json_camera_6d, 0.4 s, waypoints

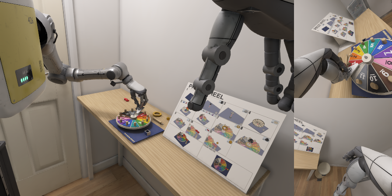R 119 0 231, -5 92 38, 99 -1 17, 104, tips 9 -10 133, 25 112 135, 7 113 135, -11 113 131. L -42 40 1042, 10 86 50, -91 -13 40, 1, tips 17 -42 134, 26 -58 135, 6 -62 135, -11 -47 60. Base. Camera 519, 5 -93 -38
{"right": {"position": [0.119, 0.000, 0.231], "rotation": [-0.158, -0.380, 0.911, 0.986, -0.010, 0.167], "gripper": 0.104, "thumb": [0.009, -0.010, 0.133], "index": [0.025, 0.112, 0.135], "middle": [0.007, 0.113, 0.135], "ring": [-0.011, 0.113, 0.131]}, "left": {"position": [-0.042, 0.040, 1.042], "rotation": [-0.410, 0.497, -0.765, -0.906, -0.125, 0.404], "gripper": 0.001, "thumb": [0.017, -0.042, 0.134], "index": [0.026, -0.058, 0.135], "middle": [0.006, -0.062, 0.135], "ring": [-0.011, -0.047, 0.060]}, "base": [0.000, 0.000, 0.000]}

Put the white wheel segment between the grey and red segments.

{"right": {"position": [0.119, 0.000, 0.231], "rotation": [-0.158, -0.380, 0.912, 0.986, -0.009, 0.167], "gripper": 0.104, "thumb": [0.009, -0.010, 0.133], "index": [0.025, 0.112, 0.135], "middle": [0.007, 0.113, 0.135], "ring": [-0.011, 0.113, 0.131]}, "left": {"position": [-0.045, 0.052, 1.047], "rotation": [-0.453, 0.485, -0.748, -0.887, -0.165, 0.431], "gripper": 0.001, "thumb": [0.017, -0.051, 0.131], "index": [0.025, -0.054, 0.133], "middle": [0.006, -0.056, 0.133], "ring": [-0.011, -0.046, 0.061]}, "base": [0.000, 0.000, 0.000]}
